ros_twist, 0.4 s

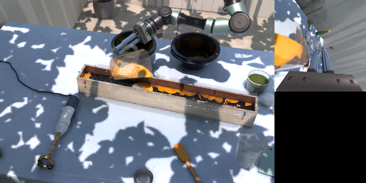R 377 -322 256, 69 -66 -30, -4 -45 89, 10. Camera 1489 -66 1143, -70 -11 -70, -17 98 1

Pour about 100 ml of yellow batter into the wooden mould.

twist: {linear: {x: 0.002, y: 0.009, z: 0.001}, angular: {x: 0.00, y: 0.00, z: 0.00}}
gripper: {position: 0.000}
